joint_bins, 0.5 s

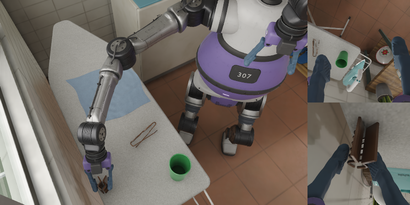R joints 78 44 -79 50 93 -55 -21, 725 -426 930, 52 21 -83, -38 93 0, 32. L joints 146 6 -105 75 -34 99 -114, 377 -10 1294, 0 0 -100, 0 100 0, 100. Torso joints 231. Camera 891 -199 1829, -51 -13 -85, -25 97 0

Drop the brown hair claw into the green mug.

132 129 129 131 126 123 131 39 128 128 128 129 128 128 128 255 128
